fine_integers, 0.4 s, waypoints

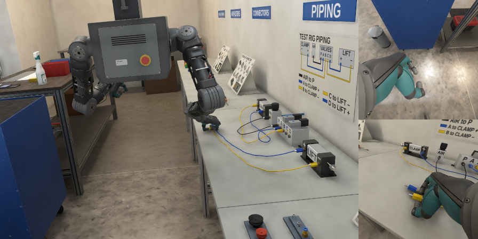R 259 -347 798, 43 0 -90, 19 -98 9, 12, tips 18 28 106, 18 67 108, 6 43 75, -10 41 66. L 507 195 990, 53 -27 -80, 28 -84 47, 13, tips 17 -27 106, 17 -67 108, 6 -44 74, -10 -41 66. Base. Camera -1489 -251 1447, 95 5 -31, 2 -100 -9
25942,-34734,79804,30078,3123,6742,1239,1771,2764,10604,1766,6674,10776,571,4332,7456,-975,4052,6574,50699,19477,99042,25900,5698,6802,1311,1746,-2716,10612,1725,-6692,10760,589,-4362,7411,-988,-4076,6581,0,0,0

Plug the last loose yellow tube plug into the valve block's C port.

25882,-34727,79691,30100,3123,6745,665,1689,3163,10594,1770,6169,10769,564,4342,7476,-977,4051,6584,50694,19472,99016,25899,5697,6794,1339,1750,-2678,10566,1789,-6660,10754,585,-4364,7405,-986,-4076,6590,-10,-2,-1
